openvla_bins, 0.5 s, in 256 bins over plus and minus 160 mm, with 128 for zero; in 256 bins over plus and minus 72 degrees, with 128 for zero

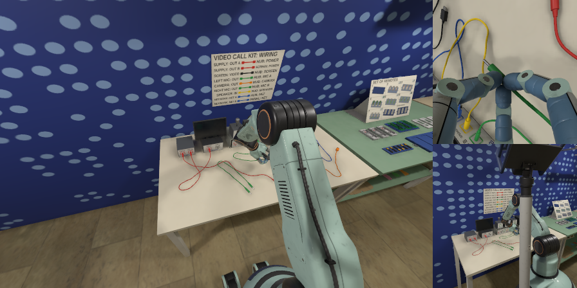R 290 84 834, 65 48 59, -76 44 48, 3, tips 0 -12 146, 7 3 143, -7 2 143. Base. Head -14 44. Camera 731, 0 -72 -69

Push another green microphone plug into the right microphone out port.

171 102 133 124 79 87 0 128 128 128 128 128 128 128 128 128 128 128 128 128 128
